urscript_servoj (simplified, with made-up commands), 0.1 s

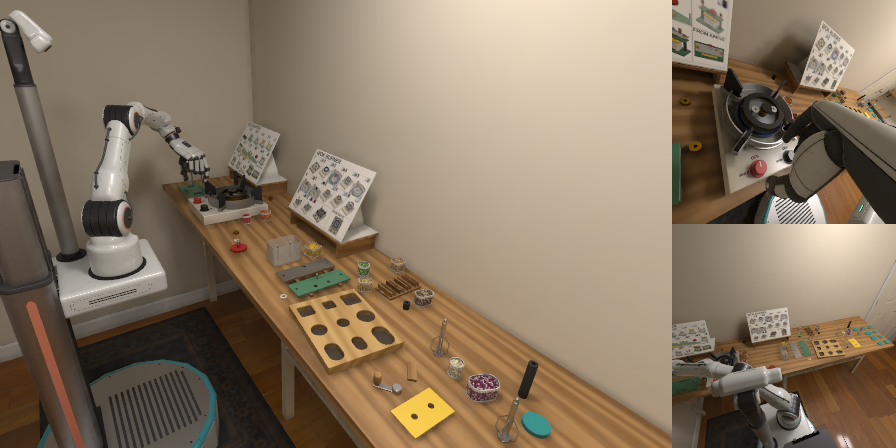R joints -61 36 69 -68 107 79, 477 490 174, -1 0 -100, 69 -72 -1, 47, tips 21 19 177, 21 114 178, 9 62 105, -14 57 94, -31 56 85. Torso joints 530. Base. Camera -12 -1285 748, 55 73 -41, 81 -59 5
servoj([-1.0704, 0.6352, 1.2005, -1.1912, 1.8606, 1.3799])
rq_move(167)
set_thumb([0.021, 0.019, 0.177])
set_index([0.021, 0.114, 0.178])
set_middle([0.009, 0.062, 0.105])
set_ring([-0.014, 0.057, 0.094])
set_little([-0.031, 0.056, 0.085])
set_torso([0.530])
set_base([0.000, 0.000, 0.0000])

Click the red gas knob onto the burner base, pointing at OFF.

servoj([-1.0950, 0.5987, 1.1580, -1.2437, 1.9767, 1.2945])
rq_move(157)
set_thumb([0.021, 0.016, 0.176])
set_index([0.021, 0.117, 0.178])
set_ring([-0.014, 0.057, 0.093])
set_little([-0.030, 0.056, 0.085])
